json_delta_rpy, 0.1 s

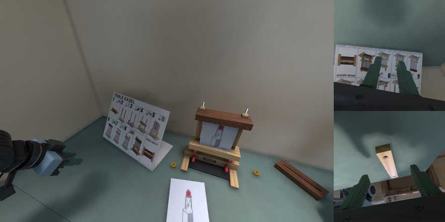R 303 -566 55, -66 24 -71, -34 -94 0, 76. L 492 326 185, 55 -16 -82, 51 84 18, 30. Base. Camera 220 0 545, 86 0 -52, 0 -100 0

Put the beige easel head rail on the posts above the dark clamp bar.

{"right": {"position": {"x": -3.9, "y": 2.0, "z": -3.9}, "grip": 0.36}}
